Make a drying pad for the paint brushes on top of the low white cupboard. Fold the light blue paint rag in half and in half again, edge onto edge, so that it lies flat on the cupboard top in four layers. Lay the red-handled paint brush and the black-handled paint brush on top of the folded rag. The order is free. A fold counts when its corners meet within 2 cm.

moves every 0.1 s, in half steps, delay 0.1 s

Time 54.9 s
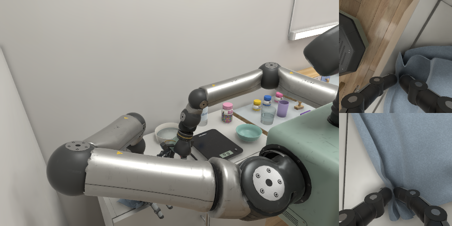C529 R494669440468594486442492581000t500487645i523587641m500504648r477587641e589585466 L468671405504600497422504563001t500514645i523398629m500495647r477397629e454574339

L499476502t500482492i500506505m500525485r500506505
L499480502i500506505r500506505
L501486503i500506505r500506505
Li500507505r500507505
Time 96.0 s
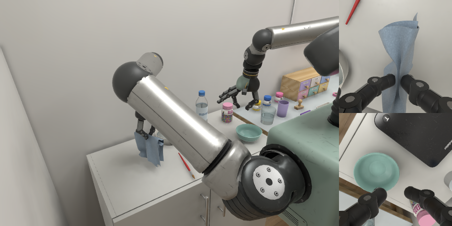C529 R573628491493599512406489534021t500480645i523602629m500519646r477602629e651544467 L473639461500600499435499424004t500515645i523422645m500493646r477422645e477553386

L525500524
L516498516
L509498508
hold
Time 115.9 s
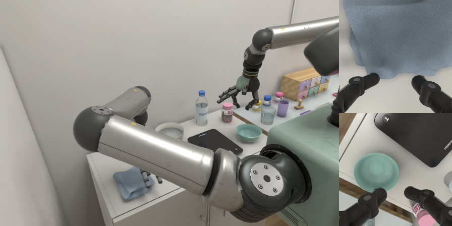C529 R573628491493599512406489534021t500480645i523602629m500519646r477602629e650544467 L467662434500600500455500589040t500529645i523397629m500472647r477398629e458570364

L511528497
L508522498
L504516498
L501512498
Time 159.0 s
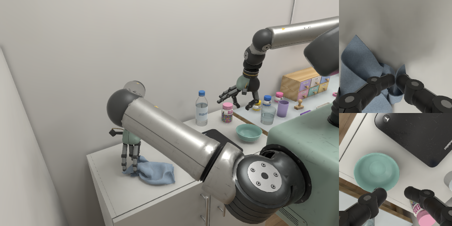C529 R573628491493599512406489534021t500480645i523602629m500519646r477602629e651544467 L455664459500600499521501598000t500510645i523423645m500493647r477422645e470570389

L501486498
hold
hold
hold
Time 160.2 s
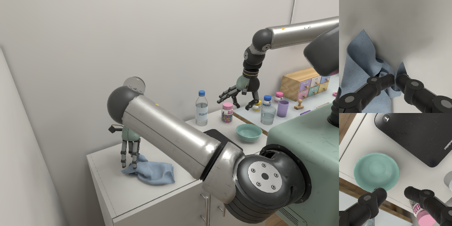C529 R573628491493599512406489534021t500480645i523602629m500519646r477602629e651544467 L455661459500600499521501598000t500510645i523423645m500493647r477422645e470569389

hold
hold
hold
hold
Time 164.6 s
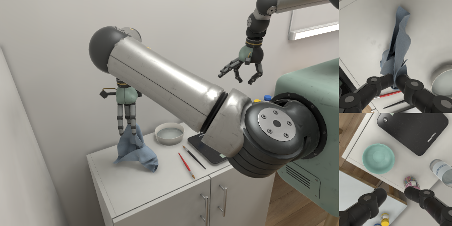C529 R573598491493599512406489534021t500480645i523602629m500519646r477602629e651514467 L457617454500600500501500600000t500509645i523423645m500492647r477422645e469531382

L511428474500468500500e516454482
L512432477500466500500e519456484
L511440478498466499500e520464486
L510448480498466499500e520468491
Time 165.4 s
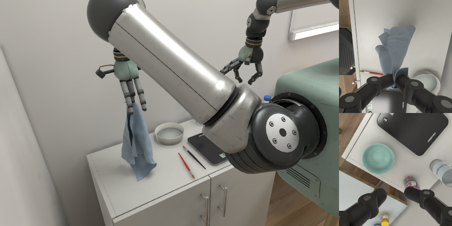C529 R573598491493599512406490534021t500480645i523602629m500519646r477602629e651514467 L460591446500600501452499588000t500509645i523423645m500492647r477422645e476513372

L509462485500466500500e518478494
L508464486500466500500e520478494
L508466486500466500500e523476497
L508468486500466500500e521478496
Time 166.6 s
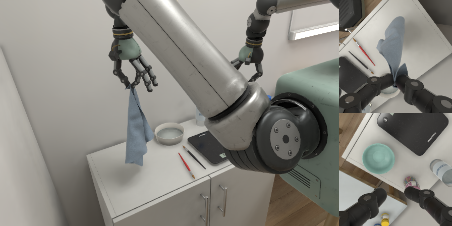C529 R573598491493599512406489534021t500480645i523602629m500519646r477602629e651514467 L464574439500600500404500528000t500509645i523423645m500492647r477422645e484502365

L504494493500466500500e506498501
L504492493500466500500e501500503
L504494493500466500500e498502503
L504494493501464498500e502498504
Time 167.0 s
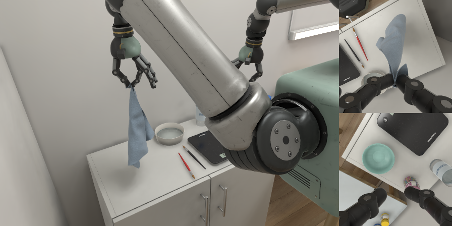C529 R573598491493599512406489534021t500480645i523602629m500519646r477602629e651514467 L464573438499600500400499502000t500509645i523423645m500492647r477422645e485500364

L504494493501466498500e508494502
L506494494500470500500e505496503
L506494494500474500500e501500505
L503496495500478500500
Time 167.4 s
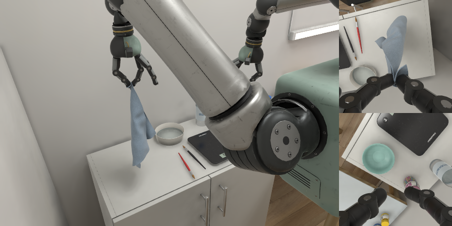C529 R573598491493599512406489534021t500480645i523602629m500519646r477602629e651514467 L465572437500600500403500477000t500509645i523423645m500492647r477422645e485500363

L502496497500484500500
L502498497500492500500
hold
L501498498
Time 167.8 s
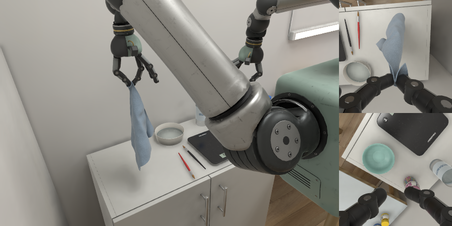C529 R573598491493599512406489534021t500480645i523602629m500519646r477602629e651514467 L465572436500600500406500465000t500509645i523423645m500492647r477422645e485500363

hold
hold
hold
hold
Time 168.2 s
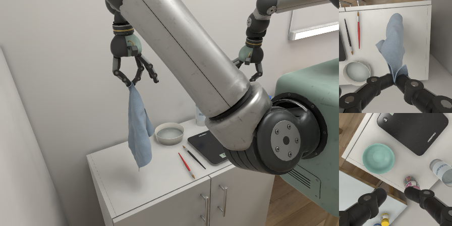C529 R573598491493599512406489534021t500480645i523602629m500519646r477602629e651514467 L465571437500600500406500465000t500509645i523423645m500492647r477422645e485500363

hold
hold
hold
hold
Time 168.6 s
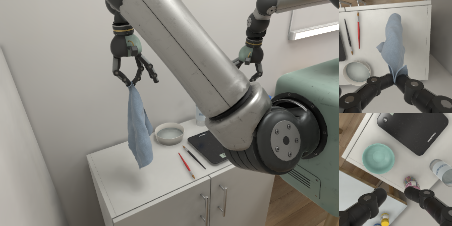C529 R573598491493599512406489534021t500480645i523602629m500519646r477602629e651514467 L465571437500600500406500466000t500509645i523423645m500492647r477422645e485500363

hold
hold
hold
hold
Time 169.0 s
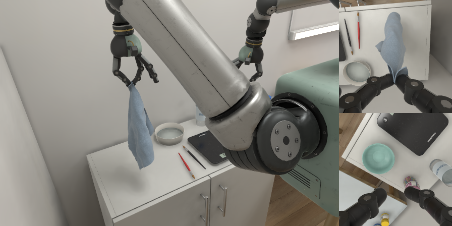C529 R573598491493599512406489534021t500480645i523602629m500519646r477602629e651514467 L465571437500600500406500466000t500509645i523423645m500492647r477422645e485500363

hold
hold
hold
hold
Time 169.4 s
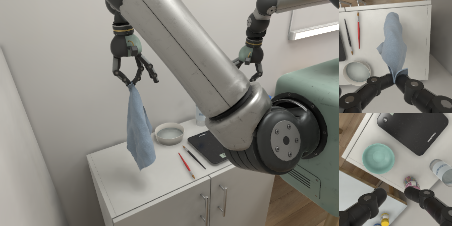C529 R573598491493599512406489534021t500480645i523602629m500519646r477602629e651514467 L465571437500600500406500466000t500509645i523423645m500492647r477422645e485500363

hold
hold
hold
hold
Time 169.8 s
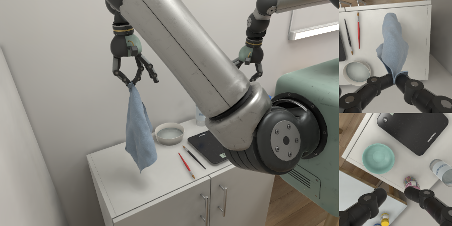C529 R573598491493599512406489534021t500480645i523602629m500519646r477602629e651514467 L465571437500600500406500466000t500509645i523423645m500492647r477422645e485500363

hold
hold
hold
hold
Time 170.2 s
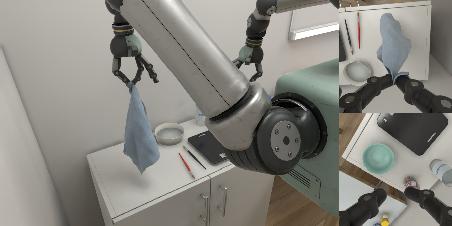C529 R573598491493599512406489534021t500480645i523602629m500519646r477602629e651514467 L465571437500600500406500466000t500509645i523423645m500493647r477422645e485500363

hold
hold
hold
hold
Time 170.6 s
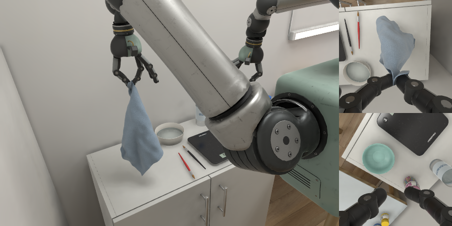C529 R573598491493599512406489534021t500480645i523602629m500519646r477602629e651514467 L465571436500600500406500465000t500509645i523423645m500493647r477422645e485500363

hold
hold
hold
hold
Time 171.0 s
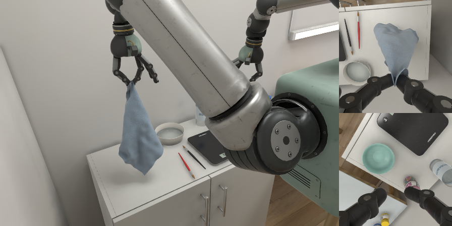C529 R573598491493599512406489534021t500480645i523602629m500519646r477602629e651514467 L465571437500600500406500466000t500509645i523423645m500493647r477422645e485500363

hold
hold
hold
hold
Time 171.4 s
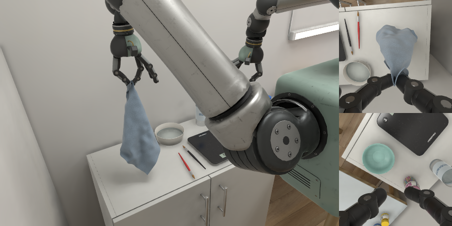C529 R573598491493599512406489534021t500480645i523602629m500519646r477602629e651514467 L465571437500600500406500465000t500509645i523423645m500493647r477422645e485500363

hold
hold
hold
hold
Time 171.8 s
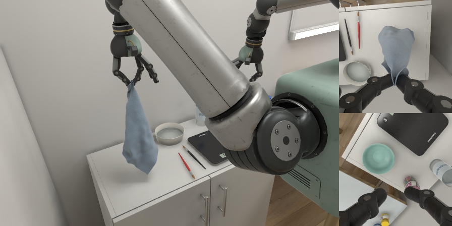C529 R573598491493599512406489534021t500480645i523602629m500519646r477602629e651514467 L465571437500600500406500466000t500509645i523423645m500493647r477422645e485500363

hold
hold
hold
hold
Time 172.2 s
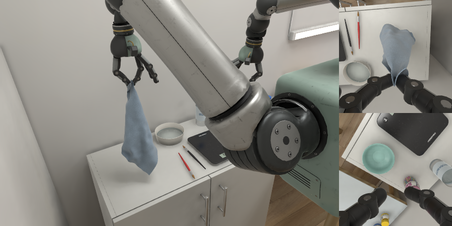C529 R573598491493599512406489534021t500480645i523602629m500519646r477602629e651514467 L465572437500600500406500466000t500509645i523423645m500493647r477422645e485500363

hold
hold
hold
hold
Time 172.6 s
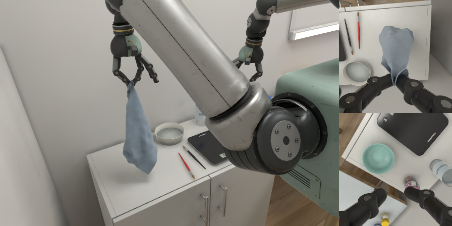C529 R573598491493599512406489534021t500480645i523602629m500519646r477602629e651514467 L465571437500600500406500466000t500509645i523423645m500493647r477422645e485500363

hold
hold
hold
hold
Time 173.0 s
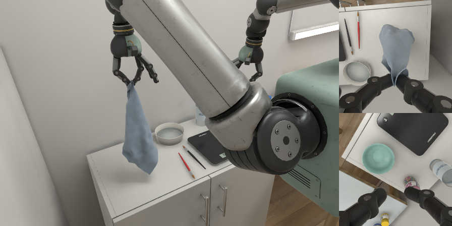C529 R573598491493599512406489534021t500480645i523602629m500519646r477602629e651514467 L465571437500600500406500466000t500509645i523423645m500493647r477422645e485500363

hold
hold
hold
hold
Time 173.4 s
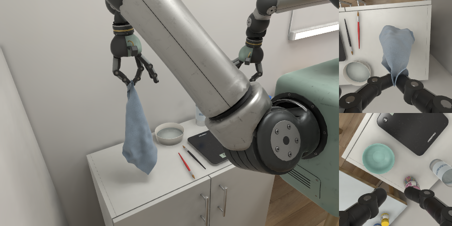C529 R573598491493599512406489534021t500480645i523602629m500519646r477602629e651514467 L465571437500600500406500466000t500509645i523423645m500493647r477422645e485500363

hold
hold
hold
hold
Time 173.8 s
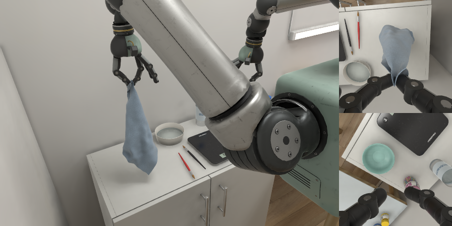C529 R573598491493599512406489534021t500480645i523602629m500519646r477602629e651514467 L465571437500600500406500466000t500509645i523423645m500493647r477422645e485500363

hold
hold
R492500493502492501500t500498500m500501501
R483502490503482502500t500495500m500505501
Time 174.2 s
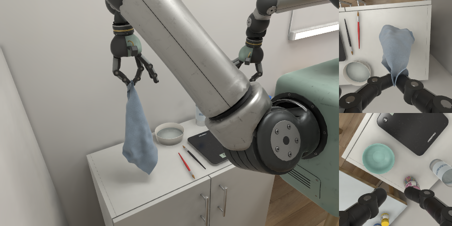C529 R573598491493599512406489534021t500480645i523602629m500519646r477602629e651514467 L465571437500600500406500466000t500509645i523423645m500493647r477422645e485500363

R473504486504474505500t500492500m500508500
R467504485503468507500t500489500m500511500
R465504484503466507500t500488500m500512500
R464504483506466506500
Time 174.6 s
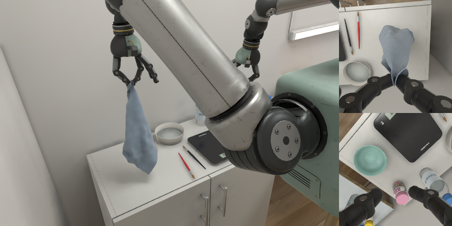C529 R567599488488599512402486516034t500473645i523602629m500526647r477602629e649514468 L465571436500600500406500466000t500509645i523423645m500493647r477422645e485500363

R465504481506464506500
R466504482503464507500t500497500e487502502
R465506484503466507500
R465504484505466508500
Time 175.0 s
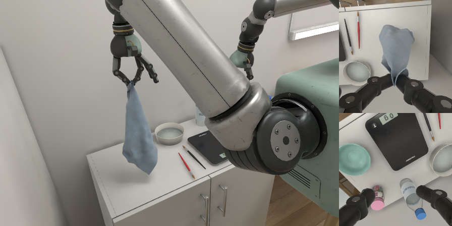C529 R559600485481597511402482489051t500465645i523602629m500534647r477602629e647515468 L465572436500600500406500466000t500509645i523423645m500493647r477422645e485500363

R465504484505466508500
R465504484504466505500
R465506484504466505500
R465506484503464507500
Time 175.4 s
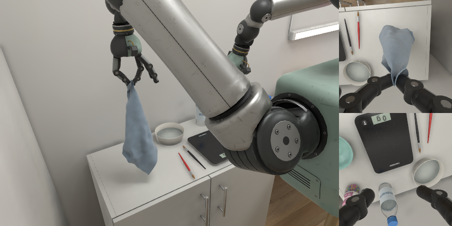C529 R551602482474596509409479464052t500465645i523602629m500534647r477602629e643516469 L465571437500600500406500466000t500509645i523423645m500493647r477422645e485500363

R465504484505464508500e484504504
R465504484505466508500e480502502 L504498498
R464506483505466508500
R464508483504466509500
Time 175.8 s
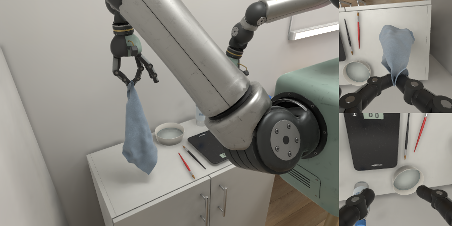C529 R543603478468595504423477440052t500465645i523602629m500534647r477602629e640516470 L465571437500600500406500466000t500509645i523423645m500493647r477422645e485500363

R464506486505468510500
R463506487505468510500
R463508484504466512500
R463508484506466513500
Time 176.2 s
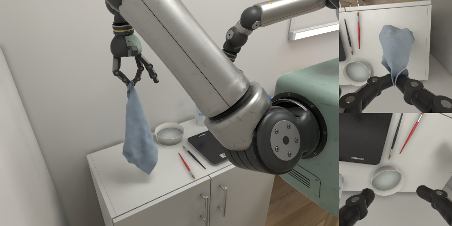C529 R534605475462592499442475423052t500464645i523602629m500534647r477602629e636519471 L465571436500600500406500466000t500509645i523423645m500493647r477422645e485500363

R462510486507468516500
R461510488507470516500e484516507
R461510488506470518500e481518508
R460510490506470518500
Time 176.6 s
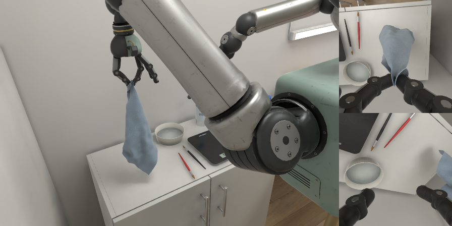C529 R525607472453588492466474410052t500464645i523602629m500534647r477602629e633522473 L465572436500600500406500466000t500509645i523423645m500493647r477422645e485500363

R460512490505470519500
R460514490505470519500
R460512490506472520500
R460512490505474522500
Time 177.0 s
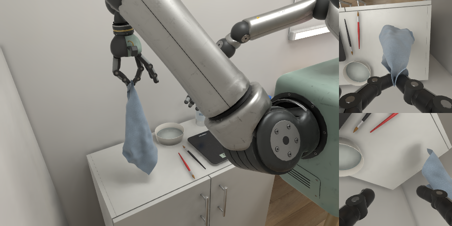C529 R515610470445582484491475404052t500464645i523602629m500534647r477602629e629528475 L465572436500600500406500466000t500509645i523423645m500493647r477422645e485500363

R460514490504474524500
R459514491504472524500
R459514491504474524500
R459516491504474524500
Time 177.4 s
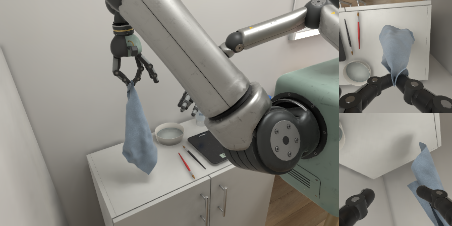C529 R505613468436573474515479403052t500464645i523602629m500534647r477602629e625536478 L465571436500600500406500466000t500509645i523423645m500493647r477422645e485500363

R460516490504474524500e467538504
R461514491505474522500
R459514491505474522500
R459514491504474524500
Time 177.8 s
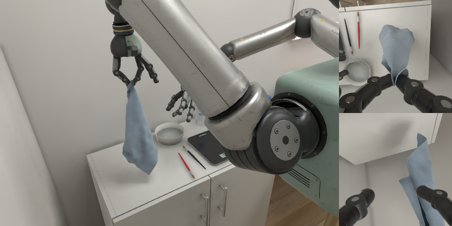C529 R496616466431563463537487408052t500464645i523602629m500534647r477602629e619543479 L465572436500600500406500466000t500509645i523423645m500493647r477422645e485500363

R462512493504476521500
R468510495503480518500
R476508493502484515500
R484506495503488511500
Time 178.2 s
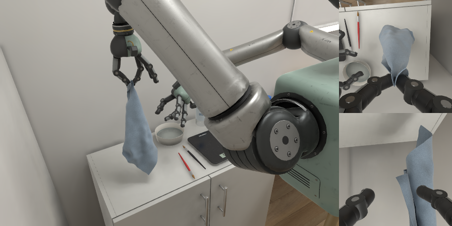C529 R487619465430553452555497416052t500464645i523602629m500534647r477602629e610553478 L465572436500600500406500466000t500509645i523423645m500493647r477422645e485500363

R492502498501494505500
hold
hold
hold
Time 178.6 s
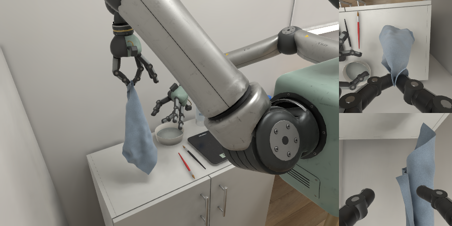C529 R484620464431550449560500420052t500464645i523602629m500534647r477602629e607556477 L465572436500600500406500466000t500509645i523423645m500493647r477422645e485500363

R505496496 L503498499500506500500
R507496492 L503498499500512500500
R508498491 L504498498500518500500
R510498487 L504498498500524500500
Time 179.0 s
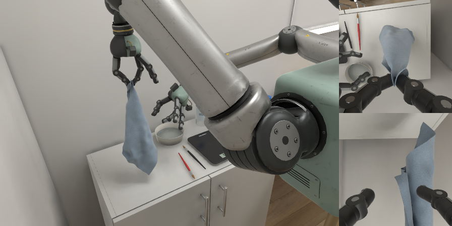C529 R484620463430550449559500420052t500464645i523602629m500534647r477602629e608556477 L465572436500600500404500471000t500509645i523423645m500493647r477422645e485500363

R512496484 L504498498501530503500
R512496484 L504498498501534503500
R512498484 L504498498500534500500
R512498484 L503498499500534500500
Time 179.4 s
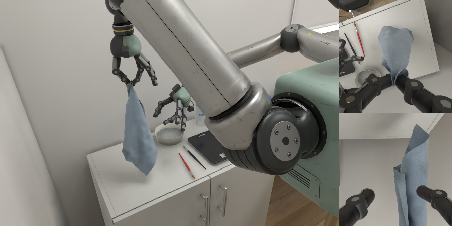C529 R486620460430550449559500419052t500464645i523602629m500534647r477602629e610555478 L465571436500600500400500494000t500509645i523423645m500493647r477422645e486499362

R512498484 L503498499500534500500
R513496482 L504498500500534500500
R513496482 L505498499500534500500e501502510
R513496482 L504498498499534502500
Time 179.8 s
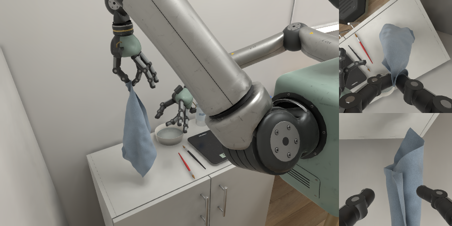C529 R488620457430550449559500419052t500464645i523602629m500534647r477602629e612554479 L465572437500600500402500520000t500509645i523423645m500493647r477422645e487498362

R513498482 L501498498501534503500
R512498484 L503498499502534501500e498504508
R510498483 L504498498500534500500
R510498483 L504498498500534500500
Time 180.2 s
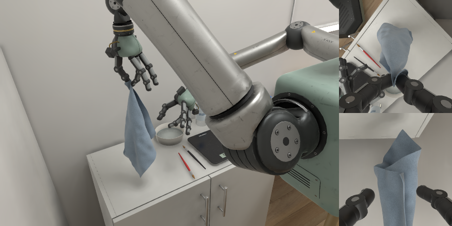C529 R490620453430550449559500419052t500464645i523602629m500534647r477602629e614553479 L465571436500600501410500545000t500509645i523423645m500493647r477422645e487498362

R513498482 L503498499500534500500e501504510
R513496482 L503498499500534500500
R512496484e504494500 L504498498500534500500
R512498484e503494499 L504496498499532502500e499502509
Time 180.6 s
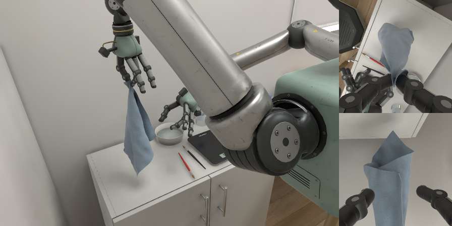C529 R492619449430550449559500419052t500464645i523602629m500534647r477602629e616552480 L465572436500600500425500566000t500509645i523423645m500493647r477422645e487498362

R512498484e504496500 L504498498499532502500
R512498484e504496500 L503500499500532500500
R510498487e502502501 L503498499500528500500
R507498488e502502501 L503496499502522501500e496504507
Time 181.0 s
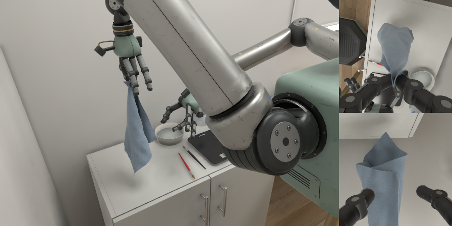C529 R494619446430550449559500419052t500464645i523602629m500534647r477602629e617550480 L465572436500600500443500582000t500509645i523423645m500493647r477422645e487498363

R508498491 L504498498502516501500
L502500497500510500500
R502498497
L504498500
